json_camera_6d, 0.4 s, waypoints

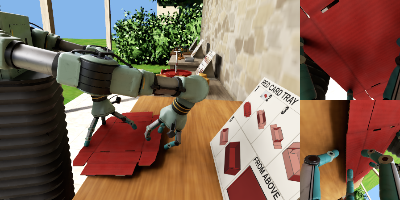R 33 136 763, -41 72 56, -68 -65 34, 65, tips 0 -40 147, 35 20 147, -35 20 147. L -165 138 864, 19 94 28, 97 -14 -18, 142, tips 0 109 127, 96 -55 129, -96 -55 129. Base. Camera 1187, 1 -95 -31
{"right": {"position": [0.033, 0.136, 0.763], "rotation": [-0.611, 0.241, -0.754, -0.676, -0.653, 0.340], "gripper": 0.065, "thumb": [0.000, -0.040, 0.147], "index": [0.035, 0.020, 0.147], "middle": [-0.035, 0.020, 0.147]}, "left": {"position": [-0.165, 0.138, 0.864], "rotation": [0.127, -0.310, 0.942, 0.973, -0.144, -0.179], "gripper": 0.142, "thumb": [0.000, 0.109, 0.127], "index": [0.096, -0.055, 0.129], "middle": [-0.096, -0.055, 0.129]}, "base": [0.000, 0.000, 0.000]}

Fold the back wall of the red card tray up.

{"right": {"position": [0.013, 0.138, 0.767], "rotation": [-0.611, 0.241, -0.754, -0.677, -0.653, 0.340], "gripper": 0.065, "thumb": [0.000, -0.040, 0.147], "index": [0.036, 0.020, 0.147], "middle": [-0.035, 0.021, 0.147]}, "left": {"position": [-0.165, 0.142, 0.865], "rotation": [0.127, -0.309, 0.942, 0.973, -0.146, -0.179], "gripper": 0.142, "thumb": [0.000, 0.110, 0.127], "index": [0.096, -0.055, 0.129], "middle": [-0.096, -0.055, 0.129]}, "base": [0.000, 0.000, 0.000]}
